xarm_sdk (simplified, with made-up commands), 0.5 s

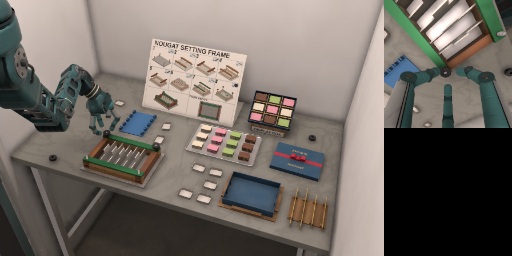R 201 448 90, 0 0 -100, -99 11 0, 38, tips 0 -27 152, 24 14 152, -24 14 153. Base. Camera 381 -724 1012, 10 77 -63, 99 -14 0
arm.set_servo_cartesian([200.6, 447.9, 89.8, -179.8, 0.0, -96.2])
arm.set_gripper_position(220)
arm.move_thumb(0.0, -27.2, 152.3)
arm.move_index(23.9, 13.8, 152.0)
arm.move_middle(-23.9, 13.8, 152.7)
base.move(0.0, 0.0, 0.0)

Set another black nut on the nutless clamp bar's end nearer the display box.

arm.set_servo_cartesian([104.0, 420.8, 97.9, -180.0, 0.0, -77.9])
arm.move_thumb(0.0, -26.9, 152.2)
arm.move_index(23.6, 13.4, 152.2)
arm.move_middle(-24.0, 13.8, 152.3)
